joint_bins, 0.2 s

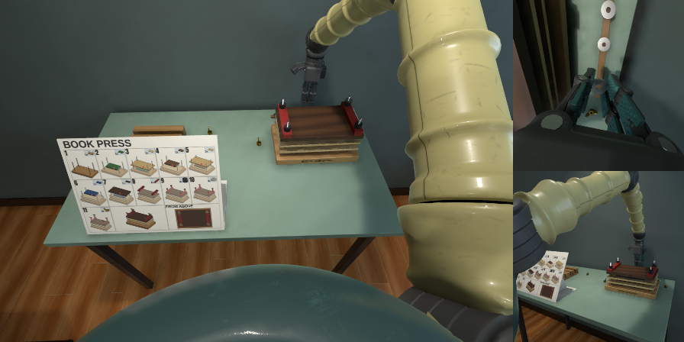R joints 117 20 5 66 -17 -51 -72, 920 -442 110, 1 0 -100, 92 -39 1, 22. Torso joints 681. Head -14 52. Camera 124 -20 722, 60 -15 -78, -25 -97 0

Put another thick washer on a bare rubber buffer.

140 127 121 136 135 124 150 0 128 128 128
